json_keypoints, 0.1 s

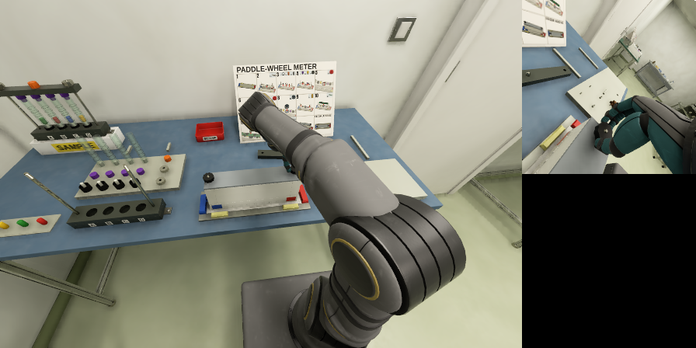R 392 7 138, 0 0 -100, 1 -100 0, 22, tips 11 22 104, 21 57 105, 5 57 105. Base. Head -7 47. Camera 19 149 529, 68 -8 -73, -12 -99 0
{"arm": {"points": [391.3, 7.0, 257.6, 391.6, 28.0, 137.6, 392.0, -14.1, 137.6], "thumb": [11.1, 22.3, 104.3], "index": [20.8, 56.5, 105.1], "middle": [5.5, 57.3, 105.2]}, "base": [0.0, 0.0, 0.000], "head": [-0.119, 0.822]}

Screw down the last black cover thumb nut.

{"arm": {"points": [391.8, 6.7, 258.3, 395.4, 19.7, 138.3, 389.3, -6.7, 138.3], "thumb": [14.1, 39.7, 99.5], "index": [19.0, 48.7, 103.1], "middle": [5.1, 47.1, 101.3]}}
